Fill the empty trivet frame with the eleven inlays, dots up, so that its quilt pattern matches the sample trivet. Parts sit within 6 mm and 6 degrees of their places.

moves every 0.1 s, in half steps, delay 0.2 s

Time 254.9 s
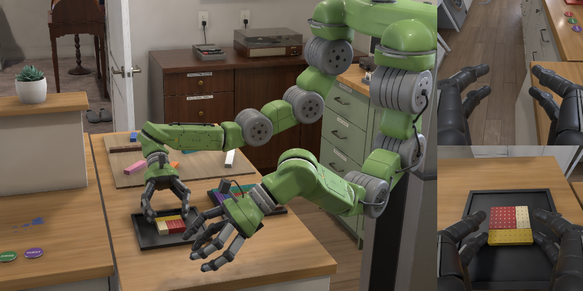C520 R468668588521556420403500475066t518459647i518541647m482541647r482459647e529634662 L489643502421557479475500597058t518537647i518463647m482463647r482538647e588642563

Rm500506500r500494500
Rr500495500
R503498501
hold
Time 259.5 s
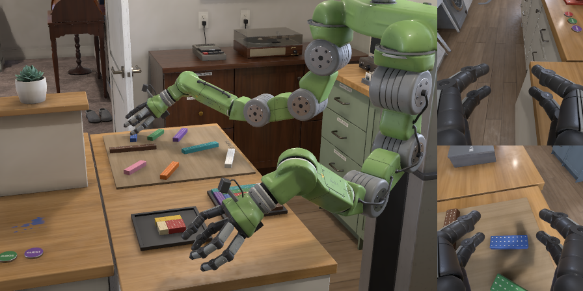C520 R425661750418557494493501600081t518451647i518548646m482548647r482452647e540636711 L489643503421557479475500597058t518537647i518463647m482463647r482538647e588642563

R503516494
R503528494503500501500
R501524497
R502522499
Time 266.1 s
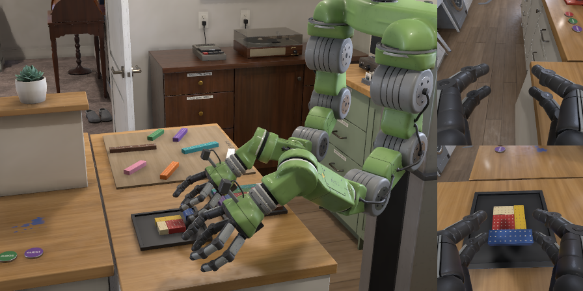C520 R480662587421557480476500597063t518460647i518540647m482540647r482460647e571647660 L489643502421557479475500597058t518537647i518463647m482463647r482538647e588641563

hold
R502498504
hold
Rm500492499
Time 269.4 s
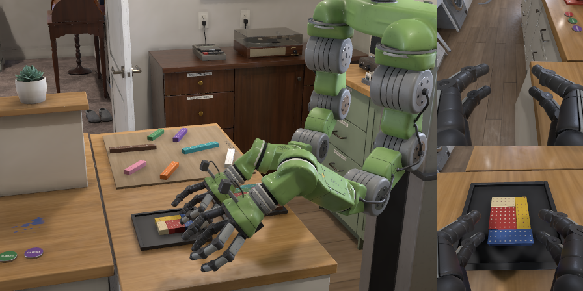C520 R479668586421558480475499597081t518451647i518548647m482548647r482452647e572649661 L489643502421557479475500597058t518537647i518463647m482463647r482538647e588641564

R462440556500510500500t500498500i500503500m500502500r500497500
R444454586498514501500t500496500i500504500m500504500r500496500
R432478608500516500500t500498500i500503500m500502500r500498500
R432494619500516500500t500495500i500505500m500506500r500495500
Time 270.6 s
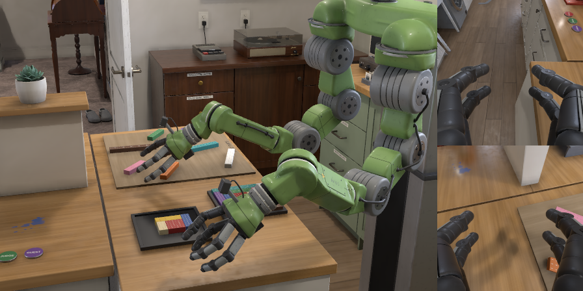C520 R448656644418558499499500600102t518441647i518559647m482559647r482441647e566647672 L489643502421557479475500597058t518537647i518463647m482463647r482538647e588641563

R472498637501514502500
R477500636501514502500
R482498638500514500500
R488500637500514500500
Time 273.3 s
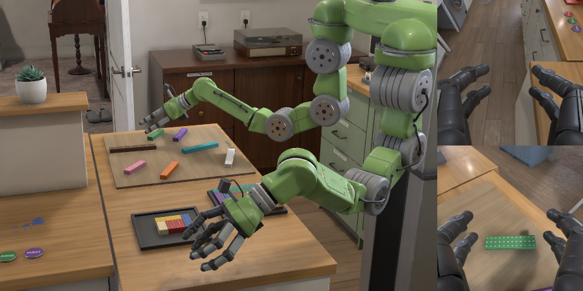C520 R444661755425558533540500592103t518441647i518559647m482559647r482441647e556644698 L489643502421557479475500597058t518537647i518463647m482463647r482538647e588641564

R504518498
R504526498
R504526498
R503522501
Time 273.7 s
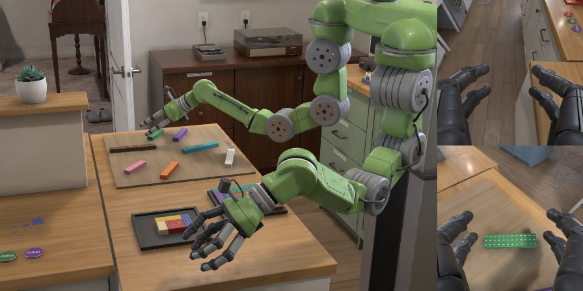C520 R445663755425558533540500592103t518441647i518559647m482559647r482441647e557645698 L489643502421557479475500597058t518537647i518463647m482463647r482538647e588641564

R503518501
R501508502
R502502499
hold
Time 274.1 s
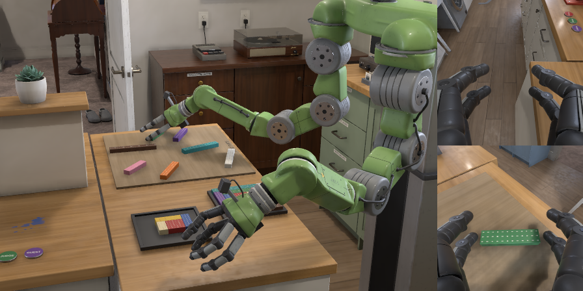C520 R445668755425558533540500592103t518441647i518559647m482559647r482441647e557646697 L489643502421557479475500597058t518537647i518463647m482463647r482538647e588641564

Rt500505500i500498500m500498500r500501500
Rt500507500i500496500m500496500r500504500
Ri500496500m500496500
Rt500502500i500496500m500496500r500504500
Ri500495500m500496500r500504500
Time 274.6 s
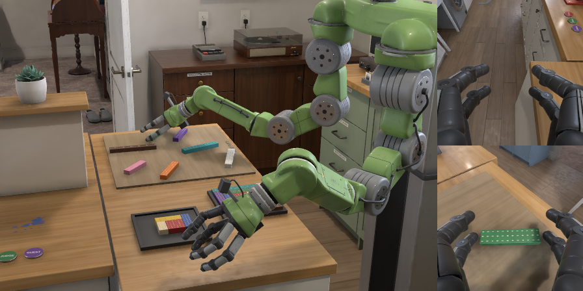C520 R445668755425558533540500592097t518445647i518558647m482558647r482442647e558646697 L489643502421557479475500597058t518537647i518463647m482463647r482538647e588641564

Rm500496500r500504500
Rt500502500m500497500r500504500
Rt500499500i500497500m500497500r500502500
Rt500506500i500488500m500488500r500511500
Rt500513500i500478499m500477499r500522499
Rt500517499i500475498m500473498r500527498
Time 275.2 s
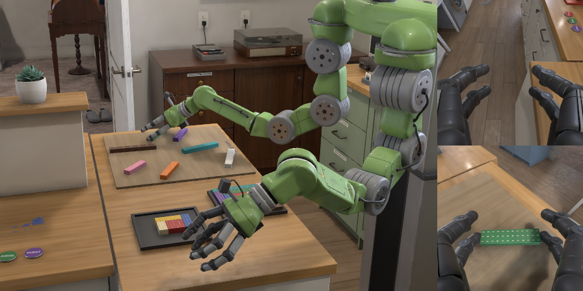C520 R445668755425558533540500592087t518447647i518550647m482552647r482447647e558646697 L489643502421557479475500597058t518537647i518463647m482463647r482538647e588641564

R503494501t500496500i500510500m500501500r500501500
R503490501m500501500
R503484501
R502482499r500502500
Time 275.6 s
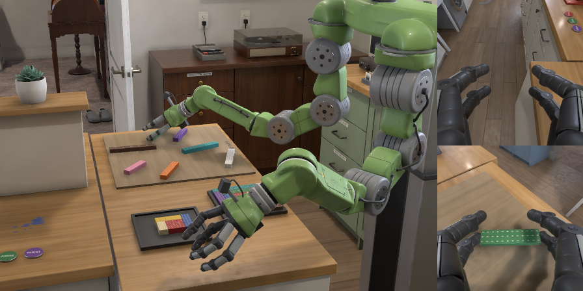C520 R445668755425558533540500592066t518456647i518538647m482552647r482448647e558646697 L489643502421557479475500597058t518537647i518463647m482463647r482538647e588641564

R502486499m500498500
Rm500497500r500503500
hold
hold
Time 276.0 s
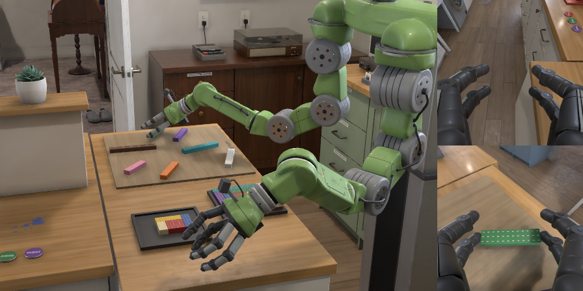C520 R445665755425558533540500592085t518449647i518551647m482553646r482448646e557645697 L489643502421557479475500597058t518537647i518463647m482463647r482538647e588641564

R502480499m500496500r500503500
R503462492499496503500
R501454463499484503500
R502460427500472500500r500504501
R501472394500460500500m500496501
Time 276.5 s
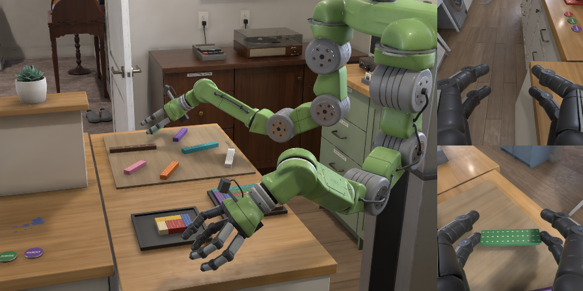C520 R445661754424557531538501593085t518449647i518551647m482552646r482448646e557645697 L489643503421557479475500597058t518537647i518463647m482463647r482538647e588641564

R500486376500452500500r500505501
R502496370500448500500m500495501r500505500
R503496368500448500500r500505500
R507500367499448498500
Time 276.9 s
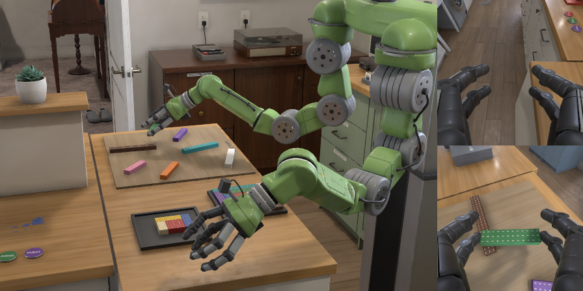C520 R445656732418557509511500599085t518449647i518551647m482552647r482448647e561645694 L489643502421557479475500597058t518537647i518463647m482463647r482538647e588641564

R508498365497450499500r500505500
R509498367498450501500m500494500
R510498368498452501500r500506500
R512500367500452500500
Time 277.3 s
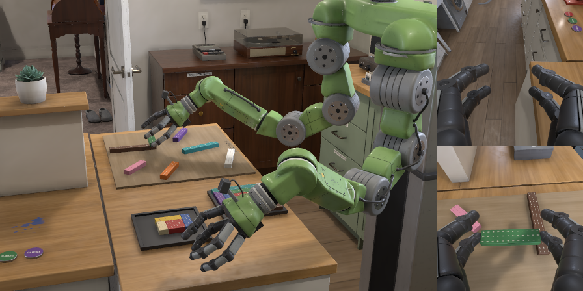C520 R446656704420557481477500597085t518449647i518551647m482552647r482448647e563645690 L489643502421557479475500597058t518537647i518463647m482463647r482538647e588641564

R513500366499452498500m500494500
R515500366497452499500
R518498366497452499500
R521500367500454500500m500493500
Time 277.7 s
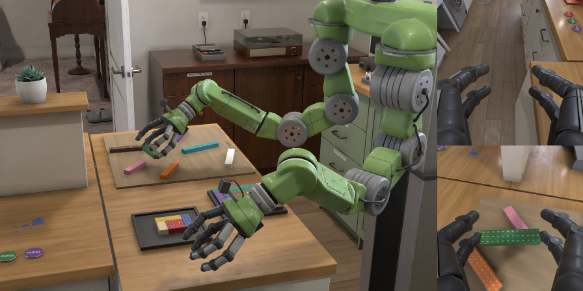C520 R448656677430558457447499585085t518449647i518551647m482552647r482448647e563645687 L489643502421557479475500597058t518537647i518463647m482463647r482538647e588641564

R522498366500454500500r500507500
R525498367497454499500
R526498369497454499500
R528500368500454500500
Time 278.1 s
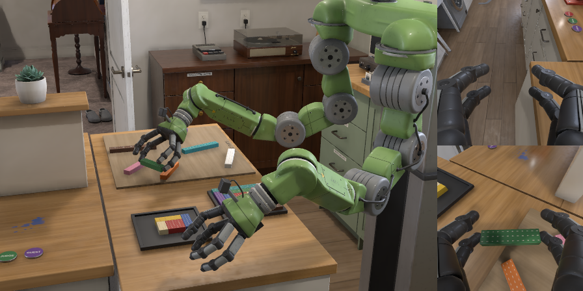C520 R452656649447558438423499564085t518449647i518551647m482552646r482448646e560643683 L489643502421557479475500597058t518537647i518463647m482463647r482538647e588641564

R530500369500454500500
R532498368500454500500
R535498369497454499500m500492500r500508500
R538498370497454499500
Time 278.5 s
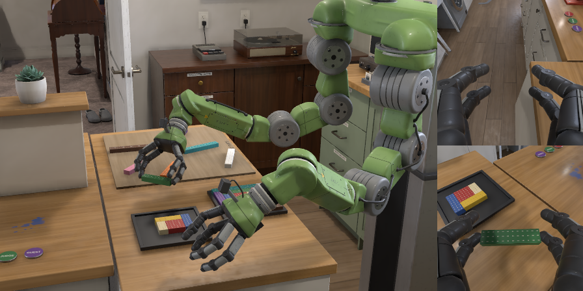C520 R459656622469558424407500537085t518449647i518551647m482552646r482448646e553641678 L489643502421557479475500597058t518537647i518463647m482463647r482538647e588641564

R541498372500454500500
R543498371500454500500
R544502373500454500500
R542512386500458500500
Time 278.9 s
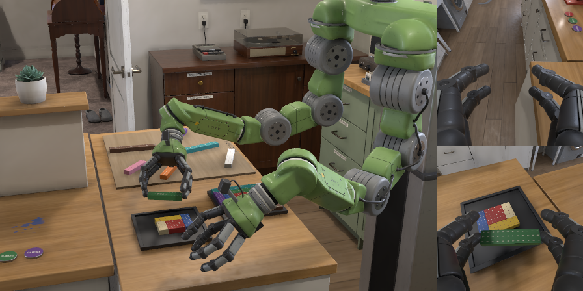C520 R467656596495558418400500506086t518449647i518551647m482552646r482448646e544636670 L489643502421558479475500597058t518537647i518463647m482463647r482538647e588641564

R536520404498462501500
R526528439498474501500
R515528469500486500500m500491501r500509501
R508520489
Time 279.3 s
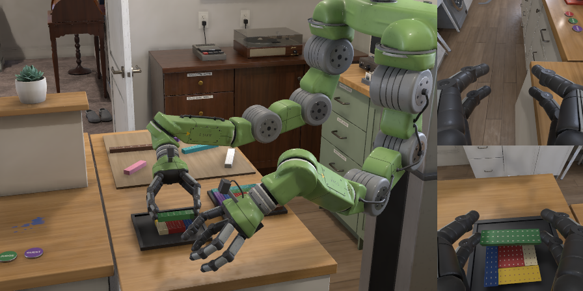C520 R475659574518557420402500478086t518449647i518551647m482552646r482448646e534630658 L489643502421558479475500597058t518537647i518463647m482463647r482538647e588641564

hold
R504500503m500491500
hold
Rr500509500
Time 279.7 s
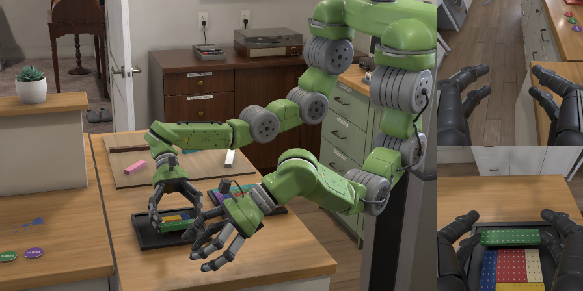C520 R476663571521558421403500474086t518449647i518551647m482552647r482448647e532629655 L489643502421557479475500597058t518537647i518463647m482463647r482538647e588641564

Rm500491500
hold
R502498504
R501498506m500490500r500510500
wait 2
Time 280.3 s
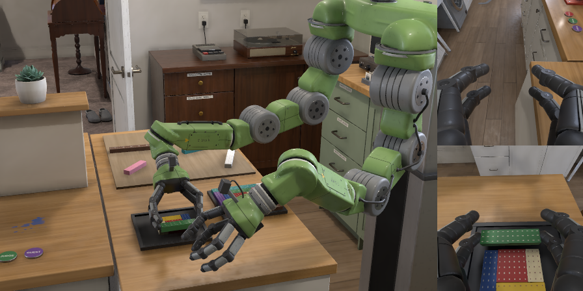C520 R476663571521558421403500475086t518449647i518551647m482551647r482448647e533629655 L489643502421557479475500597058t518537647i518463647m482463647r482538647e588641564

hold
R502504499
R502510499500502500500
R501514502
R500514504
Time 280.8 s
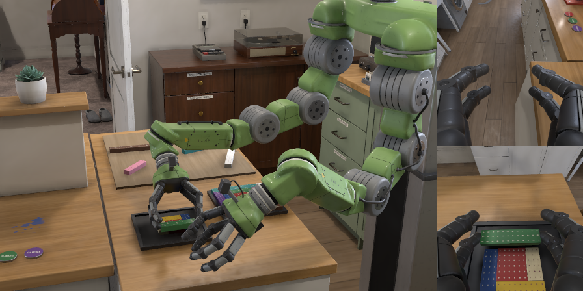C520 R476663571521558421403500475086t518449647i518551647m482551647r482448647e533629655 L489643502421557479475500597058t518537647i518463647m482463647r482538647e588641564

R500512504r500511500
R501512506
R501512506
R500512504m500489500
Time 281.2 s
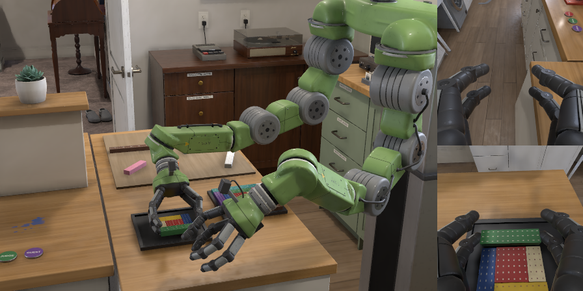C520 R476666571520558421403500475086t518449647i518551647m482551647r482448647e533630655 L489643502421557479475500597058t518537647i518463647m482463647r482538647e588641564

hold
Rt500497500i500503500m500492501r500507500e500516500
Rt500491500i500509500m500499501r500501501
Ri500509500m500501502r500499502
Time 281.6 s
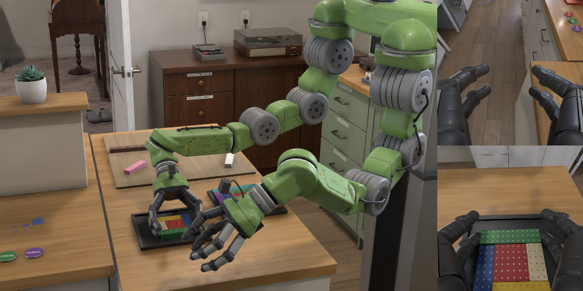C520 R475668572520558421403500475086t518449647i518551647m482551646r482448647e533631655 L489643502421557479475500597058t518537647i518463647m482463647r482538647e588641564

Rm500503501r500498501
R504500503m500503501r500497501
Rm500505499r500495499
Rm500505499r500494499
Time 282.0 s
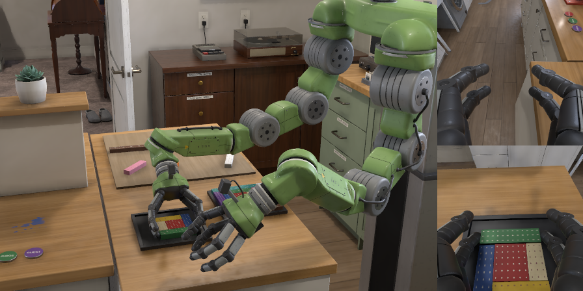C520 R475668572520558421403500475103t518441647i518559647m482554648r482446648e533632655 L489643502421557479475500597058t518537647i518463647m482463647r482538647e588641564

Rm500506499
Rm500503499
hold
hold
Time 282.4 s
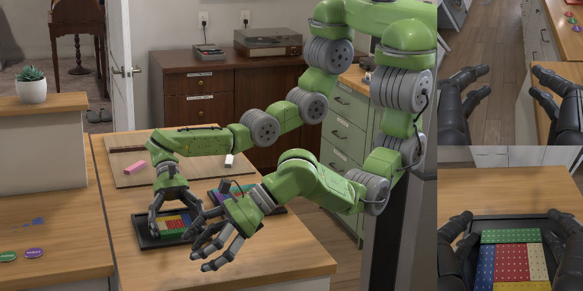C520 R476669572520558421403500475103t518440647i518560647m482559647r482441647e533632655 L489643502421557479475500597058t518537647i518463647m482463647r482538647e588641564

R502480504 L494500519500502500500
R500460509500502500500 L486500539500506500500t500503500i500497500m500497500r500502500
R494440532500510500500 L475502569500510500500t500504500i500496500m500496500r500503500
R490438562500520500500 L466504595499512503500t500502500i500497500m500497500r500502500
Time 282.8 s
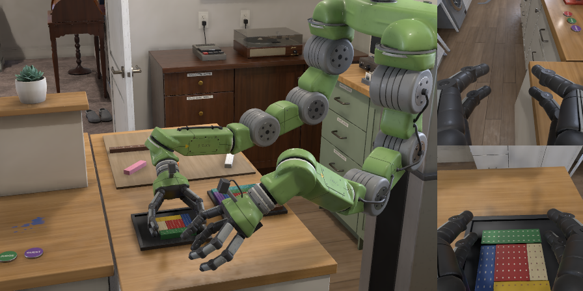C520 R476666572520558421403500475104t518440647i518560647m482560647r482440647e533632655 L488643504421558480476500597058t518537647i518463647m482463647r482538647e588641564

R483448597498530501500 L457506615499514503500t500506500i500493500m500493500r500507500
R477464620500538500500 L453506626501516502500t500502500i500497500m500497500r500503500
R475480633499542498500 L453506631500518500500t500507500i500493500m500493500r500508500
R475486633499542498500 L453508631501518502500t500502500i500498500m500498500r500503500
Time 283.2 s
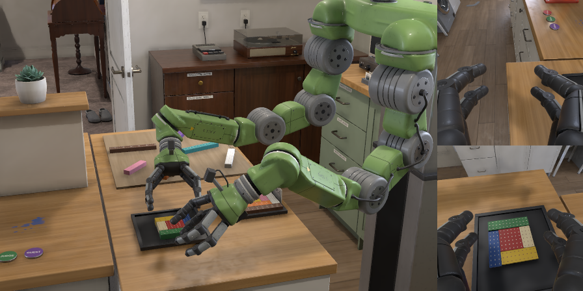C520 R472656586506558419400499492104t518440647i518560647m482560647r482440647e538633662 L480645523419557487484500599069t518543647i518457647m482457647r482542647e589643570

R477492632500542500500 L454508628501516502500t500507500i500493500m500493500r500507500
R478490631500542500500 L454510628501516502500t500503500i500497500m500497500r500503500
R481492632500542500500 L459508628499518503500t500507500i500492500m500492500r500507500
R481490632500542500500 L460508630501518502500t500511500i500489500m500489500r500511500
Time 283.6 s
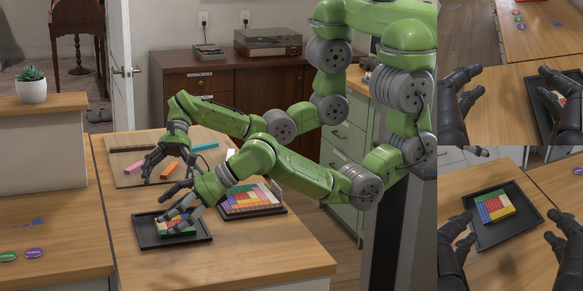C520 R466653613482558420402499522104t518440647i518560647m482560646r482440647e549638674 L470646550418556496495500600080t518548647i518452647m482452647r482548647e588644576

R482492634500542500500 L460506630501516502500
R482490634500542500500 L460506630501516502500
R485492634500542500500 L462508630501518502500
R486490632500542500500 L465508631501518502500
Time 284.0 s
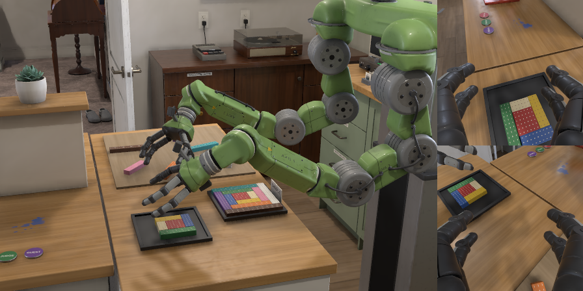C520 R461651640460557428413500549104t518440647i518560647m482560646r482440647e558641681 L461648577417556505507500600101t518559647i518442647m482442647r482558647e584643581

R488492633500542500500 L467508630501516502500
R488490633502542499500 L467508630501516502500
R491492633502542499500 L467506630501518502500
R490490632500544500500 L467506630501518502500
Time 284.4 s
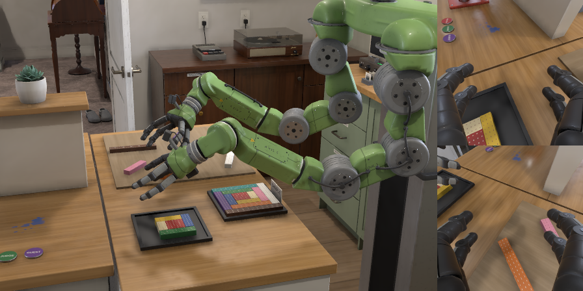C520 R458649667441557443430500572104t518440647i518560647m482560646r482440647e564641686 L453650604418555515518500598103t518560647i518441647m482441647r482559647e578642587

R493490633500544500500 L469508629501518502500
R493490633501544502500 L470508631501518502500
R495490632503544501500 L471508630501518502500
R495490632502546499500 L471506630501516502500
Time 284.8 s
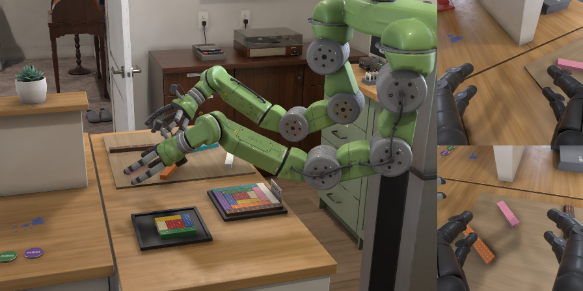C520 R455647695427557462454501589104t518440647i518560647m482560646r482440647e566641689 L446652632420555525530501595103t518560647i518441647m482441647r482559647e569639595

R496488631502546499500 L472508628503518501500
R496488631501546502500 L473510625503518501500
R497490619501544502500 L475514615501516502500
R499490605503538501500 L481518601501514502500
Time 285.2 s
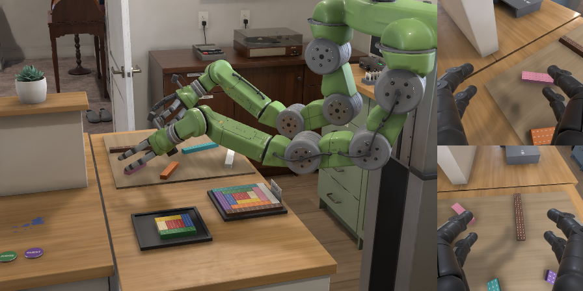C520 R453645722419558486483501599104t518440647i518560647m482560646r482440647e565640693 L439654659423554535541500591103t518560647i518441647m482441647r482559647e559632606

R500492577502528499500 L488522567501510502500
R502494551502520499500 L494524535501506502500
R503496523 L498516510
hold
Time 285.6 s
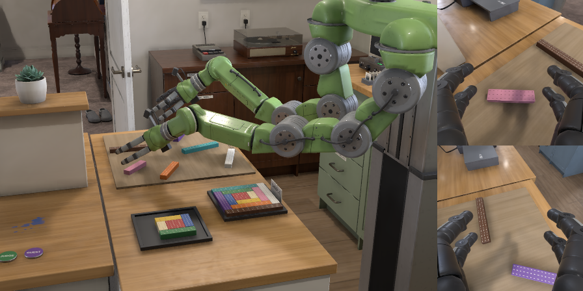C520 R452644742418558504506501600104t518440647i518560647m482560646r482440647e562638698 L436659678426554541549501587103t518560647i518441647m482441647r482559647e551624616

R502498499501502502500
hold
hold
L502498499
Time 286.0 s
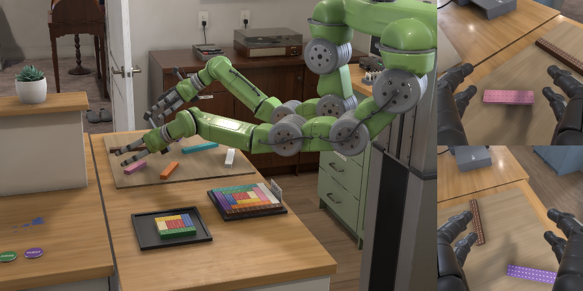C520 R452644744418557508510500600104t518440647i518560647m482560646r482440647e561638698 L435660679426553541549500587103t518560647i518441647m482441647r482559647e550624617

hold
R504496495
hold
R504496495
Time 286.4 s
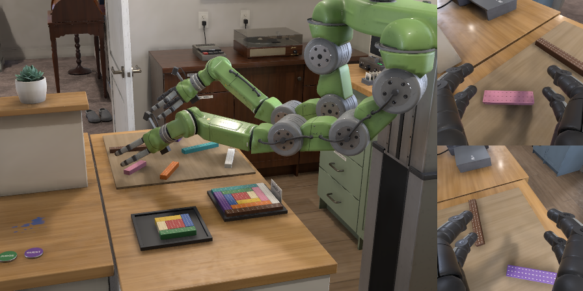C520 R452644744418557508510500600104t518440647i518560647m482560646r482440647e561638698 L435660679426553541549500587103t518560647i518441647m482441647r482559647e550624617

hold
hold
hold
L503508496502502499500
L502520495
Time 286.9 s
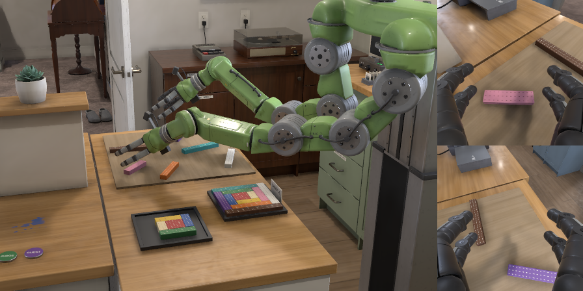C520 R452643744418557508510500600104t518440647i518560647m482560646r482440647e562638698 L435660679426553541549500587103t518560647i518441647m482441647r482559647e550624617

L502528495
L501524497
L504522498
L504514498501500502500
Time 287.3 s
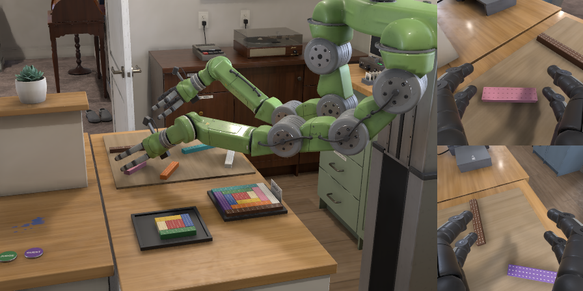C520 R452643744418557508510500600104t518440647i518560647m482560646r482440647e562638698 L435665678427553542550500587103t518560647i518441647m482441647r482559647e550625616

L504510498
hold
hold
Lt500496500i500502500m500502500r500499500
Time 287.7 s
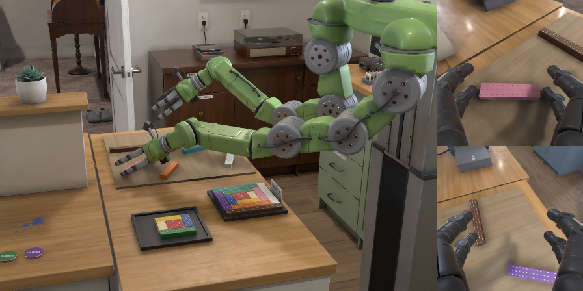C520 R452644744418557508510500600104t518440647i518560647m482560646r482440647e562638698 L435668679427553543550500587103t518560647i518441647m482441647r482559647e549625616

Lt500493500i500504500m500504500r500496500
Lt500494500i500504500m500504500
Lt500497500i500505500m500505500r500496500
Li500505500m500505500r500496500
hold
Lt500499500r500496500
Lt500501500r500500499
